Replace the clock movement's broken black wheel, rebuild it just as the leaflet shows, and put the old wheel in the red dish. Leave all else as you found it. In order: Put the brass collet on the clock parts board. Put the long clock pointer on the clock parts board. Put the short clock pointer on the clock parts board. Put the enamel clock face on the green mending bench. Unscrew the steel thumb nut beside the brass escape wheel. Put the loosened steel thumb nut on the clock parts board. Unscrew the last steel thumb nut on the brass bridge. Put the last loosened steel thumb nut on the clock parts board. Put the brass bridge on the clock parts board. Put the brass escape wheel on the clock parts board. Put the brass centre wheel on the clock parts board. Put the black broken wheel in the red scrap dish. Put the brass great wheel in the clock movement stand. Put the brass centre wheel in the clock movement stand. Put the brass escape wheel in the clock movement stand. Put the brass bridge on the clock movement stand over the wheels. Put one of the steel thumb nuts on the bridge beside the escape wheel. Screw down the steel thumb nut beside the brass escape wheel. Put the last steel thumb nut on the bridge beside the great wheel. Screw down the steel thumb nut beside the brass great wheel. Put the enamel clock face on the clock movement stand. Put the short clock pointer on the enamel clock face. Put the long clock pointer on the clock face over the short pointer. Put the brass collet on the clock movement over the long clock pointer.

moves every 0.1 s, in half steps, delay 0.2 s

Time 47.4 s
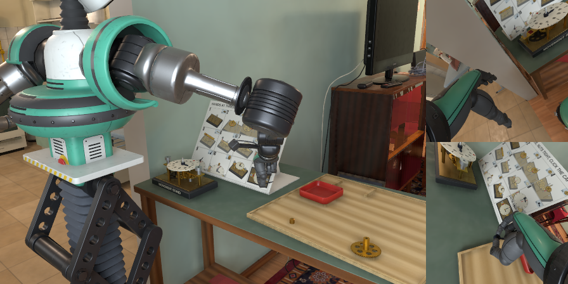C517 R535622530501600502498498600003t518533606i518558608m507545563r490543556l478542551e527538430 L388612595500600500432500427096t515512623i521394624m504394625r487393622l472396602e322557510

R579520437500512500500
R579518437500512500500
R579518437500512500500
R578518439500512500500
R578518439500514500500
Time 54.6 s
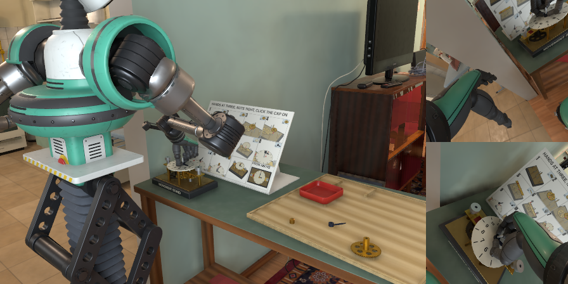C517 R467620583501600501540499592003t517532607i518558608m507543574r490540566l478539559e503566487 L388612595500600500432500427096t515512623i521394624m504394625r487393622l472396602e322557510

R500498500t500504499i500496499m500500497r500500497l501500497
R500492500i500496499m500500497r500500497l500500498
R499486502m500500497r500500497l500500498
R500476500m500500497r500500497l500500498
R500466500
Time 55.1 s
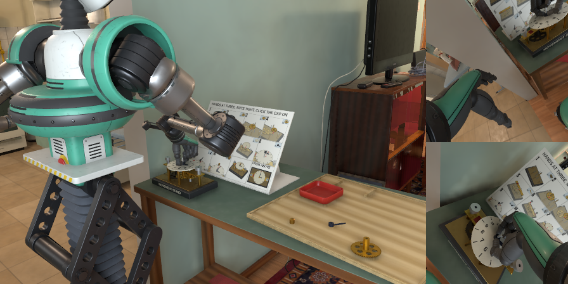C517 R468619583501600501540499592002t517533606i518558608m507543570r490540562l479540556e503566487 L388612595500600500432500427096t515512623i521394624m504394625r487393622l472396602e322557510

R500468500m500500497r500501498l500501498e511488504
R500474500e510488506
R500484500
R500490500m500501499r500501499l500501499
hold
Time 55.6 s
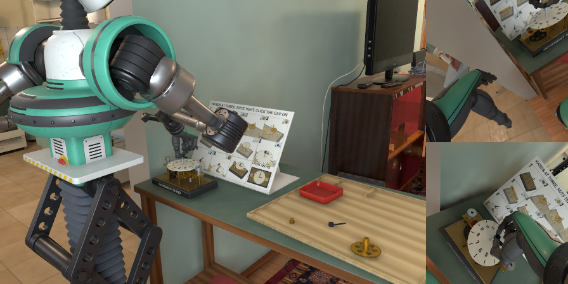C517 R467612583501600501540499592002t517533606i518558608m507543565r490541559l478541553e505563488 L388612595500600500432500427096t515512623i521394624m504394625r487393622l472396602e322557510

hold
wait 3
R507488495t501505498i501494497m500500499r499501499
R520480486t501505497m500501499l500500499
R543486469500502500500t501506497i502493496r500501498
R565498454500504500500m500500499
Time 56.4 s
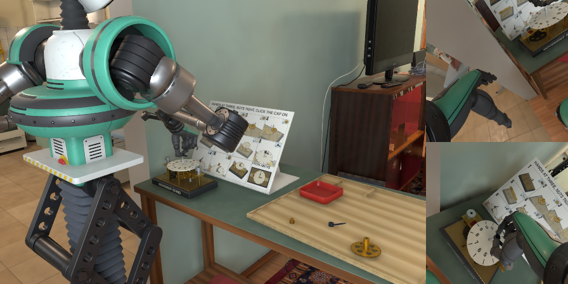C517 R468610583501600501540499592003t517533606i518558608m507544564r490542558l478542552e506563488 L387612595500600500432500427096t515512623i521394624m504394625r487393622l472396602e322557510

R578508443500506500500i501493496m500500499
R583510439e543484423
R583512439499504502500e542478422
R584514442499506502500e534478423
R582518441500506500500e528478422
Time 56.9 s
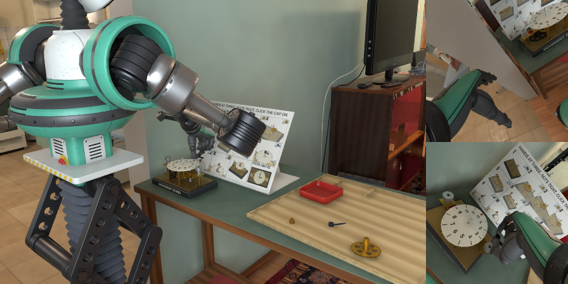C517 R485610570501600501543499590003t518533606i518558608m507545563r490543556l478542551e516561472 L388612595500600500432500427096t515512623i521394624m504394625r487393622l472396602e322557510

R583514439500504500500
R583514439500504500500
R585516440500506500500
R585516440500506500500
R583514439500506500500
